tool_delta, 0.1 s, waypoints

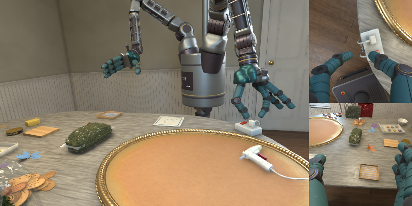R -228 88 1274, -26 41 -87, -96 -5 26, 202, tips 0 -119 232, 37 116 235, 0 116 235, -37 116 235. L 460 296 867, 3 96 -28, -100 1 -9, 45, tips 0 38 232, 37 -164 206, 0 -35 235, -37 -164 206. Camera 376, -1 24 97, 100 6 0

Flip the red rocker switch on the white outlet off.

R500500500500500500500 L497500510500501501501t500500500i500500500m500499500r500500500
